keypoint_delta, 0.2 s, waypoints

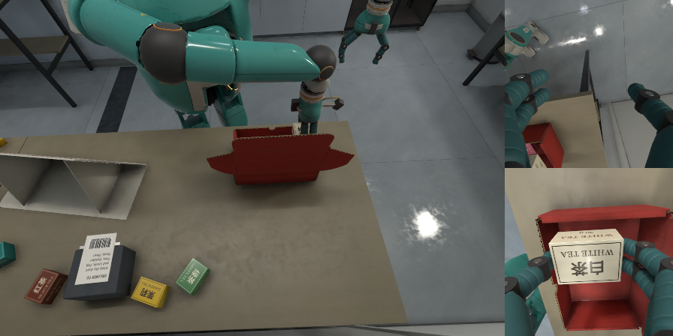R 127 574 458, 0 100 1, 4 1 -100, 64, tips 0 -42 145, 12 39 147, -12 39 147. L 327 519 719, 0 100 0, 98 0 -21, 88, tips 0 53 145, 12 -52 147, -12 -52 147. Base. Camera 1491, -3 86 51, 100 4 0

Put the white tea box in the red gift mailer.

R500503500501500485499500515t500514498i500489499m500489499 L500500500505500499496500501t500500500i500500500m500500500 B500500500
